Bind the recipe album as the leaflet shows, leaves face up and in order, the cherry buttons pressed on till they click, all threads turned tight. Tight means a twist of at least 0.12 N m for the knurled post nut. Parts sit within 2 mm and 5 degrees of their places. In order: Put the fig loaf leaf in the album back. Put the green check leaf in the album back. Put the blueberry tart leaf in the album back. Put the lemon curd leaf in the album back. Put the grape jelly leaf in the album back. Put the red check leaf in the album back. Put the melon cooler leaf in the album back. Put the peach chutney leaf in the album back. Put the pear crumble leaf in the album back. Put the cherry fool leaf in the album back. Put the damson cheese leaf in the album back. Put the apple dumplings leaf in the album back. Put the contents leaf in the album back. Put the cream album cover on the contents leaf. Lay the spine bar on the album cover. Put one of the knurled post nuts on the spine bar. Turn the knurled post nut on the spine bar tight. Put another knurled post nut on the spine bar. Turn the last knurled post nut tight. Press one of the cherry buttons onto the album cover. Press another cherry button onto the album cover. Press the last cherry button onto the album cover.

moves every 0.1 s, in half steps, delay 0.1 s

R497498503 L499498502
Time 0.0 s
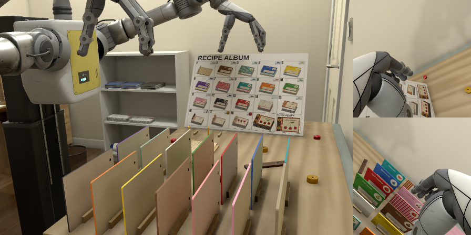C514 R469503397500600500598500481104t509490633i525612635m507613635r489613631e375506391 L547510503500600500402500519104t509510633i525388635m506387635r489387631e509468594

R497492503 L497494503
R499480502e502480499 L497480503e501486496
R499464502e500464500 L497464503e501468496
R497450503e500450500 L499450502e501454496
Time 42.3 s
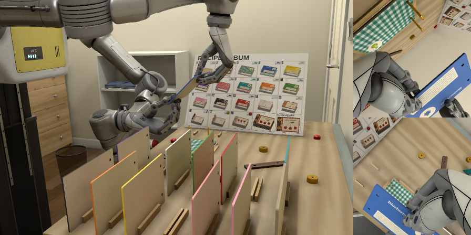C514 R513527473434571526570570485000t517543634i524557636m507557635r489553631e449484423 L494544470567429476430430513001t517460635i525442636m506444635r489443632e470547558

Rt499516494 Lt501484494i498511495m500503498
Rt499516494 Lt501484494i498512495m500504498r500504498
Rt499516494 Lt501485495
Rt499508497i500494498r500498499 Lt501485495
Rt500499500i500499500m500499500r500499500 Lt501484494i497511496r500502499
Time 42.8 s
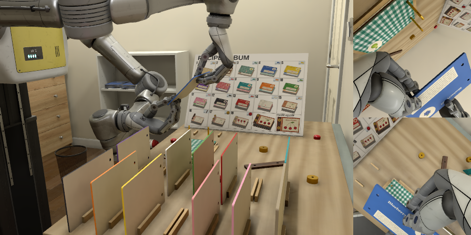C514 R513527473434571526570570485000t517542634i524557636m507557635r489553631e449484423 L494544470567429476430430513000t517458634i526443636m507444634r488447631e470547558

Ri500501500m500501500r500501500 Lt501484494
Lt501484494
R502488487499500498500t500500499i499501500m500502500r500502500 Lt501484494
R514470461498500492500i499502500m500502500 Lt501484494
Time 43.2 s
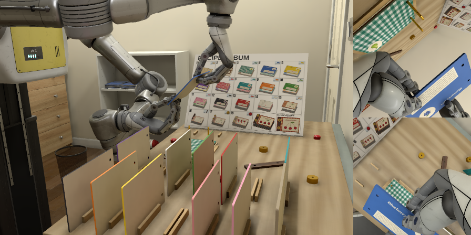C514 R513527473434571526570570485002t517540635i525559636m507557635r489554632e449484423 L494544470567429476430430513000t517458634i525443636m507444634r488447631e470547558

R508468433496500487500t499496500i500506500m500505500r500505500 L493504498502502506500t501484494
R483488413493502481500t499492500i500510499m500508500r500511500 L488512495507502519500t501484494
R457510402491502477500t498490500i501510499m500511500r500516500 L483518492510502528500t501484494
R448514399491502477500t499494500r500511500e433518392 L481520491512502534500t501484494
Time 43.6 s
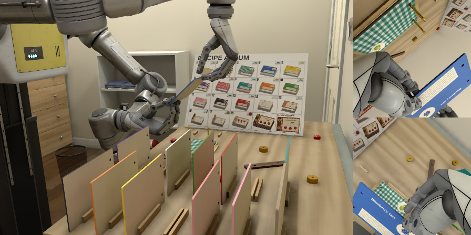C514 R515523461440577524575564483011t516537634i524564636m507562635r489560631e445482414 L494546469570434474434426513000t517458634i525443636m507444634r488447631e469548559

R448514400491500477500e427512400 L481520493512504534500t501484494
R453516403489500478500 L484520494510504535500t501484494
R453516403489500478500 L486520496509502533500t501484494m499503499
R453516403491502477500 L486520494512502534500t501484494
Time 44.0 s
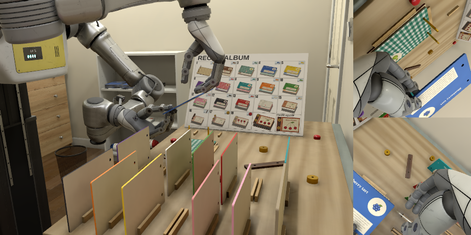C514 R506527443453586519584550479024t515530634i525571635m507570635r489571632e430485392 L491550468582452468452413508000t517458634i525443636m507444634r488447631e466551559

R451516402491502477500 L486522494512502534500t501484494
R451516404491500477500 L486530496512502534500t500484494
R451516404489500478500 L491538498511502532500t500484494
R452516406489502478500 L496546501509502531500t500484494
